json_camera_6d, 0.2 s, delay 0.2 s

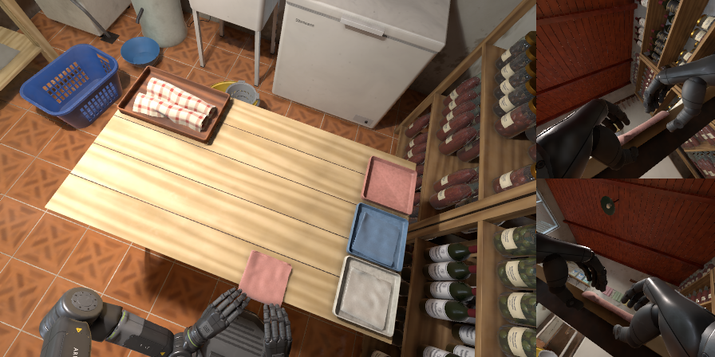R -1 400 771, -14 -76 63, 5 -64 -76, 40, tips 15 20 125, 21 74 125, 4 75 126, -12 75 121, -27 77 109. L -77 371 775, 68 -43 59, -34 53 78, 40, tips 15 -19 124, 21 -74 126, 4 -75 125, -13 -75 121, -28 -76 109. Base. Camera 858, 9 -38 -92
{"right": {"position": [-0.001, 0.400, 0.771], "rotation": [-0.988, 0.077, -0.130, 0.050, -0.645, -0.763], "gripper": 0.040, "thumb": [0.015, 0.020, 0.125], "index": [0.021, 0.074, 0.125], "middle": [0.004, 0.075, 0.126], "ring": [-0.012, 0.075, 0.121], "little": [-0.027, 0.077, 0.109]}, "left": {"position": [-0.077, 0.371, 0.775], "rotation": [0.649, 0.730, -0.214, -0.340, 0.530, 0.777], "gripper": 0.040, "thumb": [0.015, -0.019, 0.124], "index": [0.021, -0.074, 0.126], "middle": [0.004, -0.075, 0.125], "ring": [-0.013, -0.075, 0.121], "little": [-0.028, -0.076, 0.109]}, "base": [0.000, 0.000, 0.000]}

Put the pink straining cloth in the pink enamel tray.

{"right": {"position": [0.008, 0.374, 0.772], "rotation": [-0.988, 0.078, -0.130, 0.050, -0.645, -0.762], "gripper": 0.040, "thumb": [0.015, 0.019, 0.125], "index": [0.021, 0.074, 0.125], "middle": [0.004, 0.075, 0.126], "ring": [-0.012, 0.075, 0.121], "little": [-0.027, 0.077, 0.109]}, "left": {"position": [-0.065, 0.347, 0.776], "rotation": [0.649, 0.730, -0.214, -0.340, 0.530, 0.777], "gripper": 0.040, "thumb": [0.015, -0.019, 0.124], "index": [0.021, -0.074, 0.125], "middle": [0.004, -0.075, 0.125], "ring": [-0.013, -0.074, 0.121], "little": [-0.028, -0.076, 0.109]}, "base": [0.000, 0.000, 0.000]}
